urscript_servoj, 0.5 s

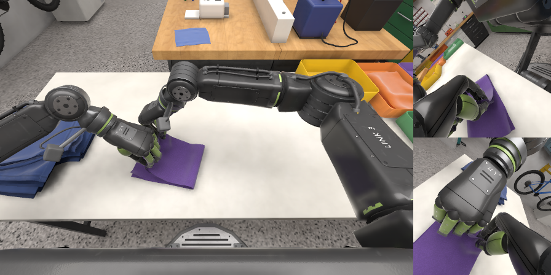R joints 82 8 -87 92 78 -58 7, 408 144 70, -1 -5 -100, 20 98 -5, 0, tips 15 39 125, 21 51 126, 3 51 126, -12 47 122, -28 49 109. L joints 49 64 -52 124 106 -73 -50, 316 168 71, -1 -5 -100, 20 98 -5, 0, tips 16 -42 122, 21 -56 125, 4 -56 124, -12 -51 122, -27 -53 110. Torso joints 352. Base. Head 0 55. Camera 94 2 510, 57 0 -82, 0 -100 0
servoj([1.4250, 0.1347, -1.5237, 1.6098, 1.3656, -1.0107, 0.1147]) # right
rq_move(255) # right
set_thumb([0.015, 0.039, 0.125]) # right
set_index([0.021, 0.051, 0.126]) # right
set_middle([0.003, 0.051, 0.126]) # right
set_ring([-0.012, 0.047, 0.122]) # right
set_little([-0.028, 0.049, 0.109]) # right
servoj([0.8530, 1.1141, -0.9051, 2.1718, 1.8504, -1.2684, -0.8741]) # left
rq_move(255) # left
set_thumb([0.016, -0.042, 0.122]) # left
set_index([0.021, -0.056, 0.125]) # left
set_middle([0.004, -0.056, 0.124]) # left
set_ring([-0.012, -0.051, 0.122]) # left
set_little([-0.027, -0.053, 0.110]) # left
set_torso([0.352])
set_base([0.000, 0.000, 0.0000])
set_head([-0.0012, 0.9614])

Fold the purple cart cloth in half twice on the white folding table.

servoj([1.3852, 0.0908, -1.5489, 1.5584, 1.3249, -0.9794, 0.1120]) # right
set_thumb([0.017, 0.061, 0.117]) # right
set_index([0.020, 0.038, 0.121]) # right
set_middle([0.004, 0.045, 0.123]) # right
set_little([-0.027, 0.050, 0.109]) # right
servoj([0.7835, 1.1602, -0.9124, 2.1510, 1.8454, -1.2303, -0.9681]) # left
set_thumb([0.017, -0.053, 0.118]) # left
set_index([0.021, -0.048, 0.121]) # left
set_middle([0.004, -0.052, 0.123]) # left
set_ring([-0.012, -0.052, 0.122]) # left
set_little([-0.028, -0.053, 0.110]) # left
set_base([0.000, 0.000, 0.0001])
